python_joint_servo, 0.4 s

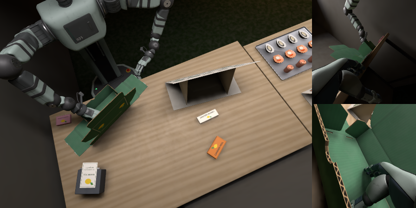R joints 123 19 -2 115 -25 13 -60, 473 -180 793, 2 3 -100, 76 65 4, 81, tips 13 -12 102, 18 89 104, 3 90 105, -10 91 102. L joints 79 66 20 114 -48 -22 -128, 320 175 748, 29 -57 -77, -35 69 -64, 68, tips 13 2 105, 17 -79 105, 3 -80 105, -10 -80 103. Torso joints 678. Base. Camera 928 -10 1732, -33 15 -93, 54 84 -6
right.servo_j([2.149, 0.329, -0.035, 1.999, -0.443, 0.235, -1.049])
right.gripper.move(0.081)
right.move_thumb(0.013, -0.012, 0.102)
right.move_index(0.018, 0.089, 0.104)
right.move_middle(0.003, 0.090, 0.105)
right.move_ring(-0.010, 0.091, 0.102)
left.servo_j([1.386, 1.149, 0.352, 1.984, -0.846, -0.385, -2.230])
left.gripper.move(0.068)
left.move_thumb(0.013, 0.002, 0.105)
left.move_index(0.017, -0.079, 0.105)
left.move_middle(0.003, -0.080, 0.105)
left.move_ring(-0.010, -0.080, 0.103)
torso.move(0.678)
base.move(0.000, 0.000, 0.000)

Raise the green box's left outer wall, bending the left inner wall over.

right.servo_j([2.123, 0.343, -0.032, 1.992, -0.462, 0.252, -1.069])
right.gripper.move(0.073)
right.move_thumb(0.016, -0.006, 0.103)
right.move_index(0.018, 0.088, 0.104)
right.move_middle(0.003, 0.089, 0.106)
left.servo_j([1.325, 1.064, 0.407, 1.983, -0.877, -0.306, -2.227])
left.move_thumb(0.013, 0.001, 0.104)
left.move_index(0.017, -0.080, 0.105)
left.move_ring(-0.010, -0.081, 0.103)
